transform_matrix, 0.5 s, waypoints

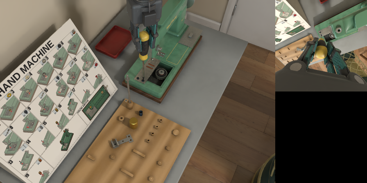R 890 34 246, 0 1 -100, -81 -58 -1, 28. Base. Camera 727 605 840, 17 -54 -82, -96 -29 -1
matrix: 0.583 -0.812 -0.001 0.890 -0.812 -0.583 0.011 0.034 -0.010 -0.006 -1.000 0.246; gripper: 0.028
base: 0.000 0.000 0.000

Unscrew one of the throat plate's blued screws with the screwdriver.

matrix: 0.557 -0.830 -0.002 0.891 -0.830 -0.557 0.012 0.033 -0.011 -0.005 -1.000 0.242; gripper: 0.000
